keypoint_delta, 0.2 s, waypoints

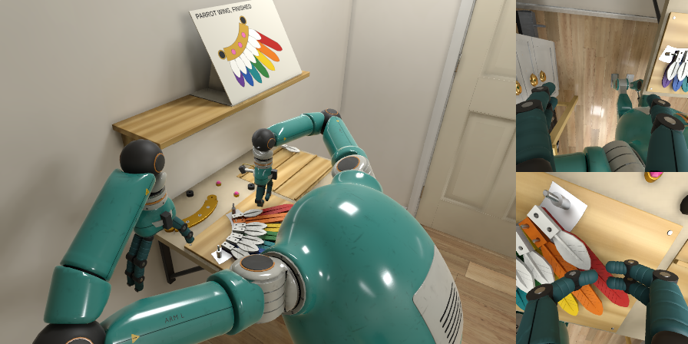R 5 732 976, -2 100 -2, 27 2 96, 10, tips 0 -14 130, 12 13 131, -12 13 130. L -203 538 530, 0 100 0, 57 0 82, 126, tips 0 75 145, 12 -74 147, -12 -74 147. Base. Camera 774, -1 53 85, 100 2 0

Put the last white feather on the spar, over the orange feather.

R516501552496500498501500506t500500500i500500500m500500500 L500501500500499500500499500 B500500500
